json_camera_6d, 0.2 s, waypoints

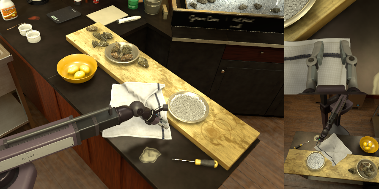R 116 148 1333, 72 42 56, 10 72 -68, 24. Camera 1093, 6 -69 -72
{"arm": {"position": [0.116, 0.148, 1.333], "rotation": [0.690, -0.546, -0.474, 0.104, 0.724, -0.682], "gripper": 0.024}}

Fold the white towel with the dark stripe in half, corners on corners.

{"arm": {"position": [0.117, 0.141, 1.325], "rotation": [0.691, -0.546, -0.473, 0.104, 0.723, -0.683], "gripper": 0.024}}
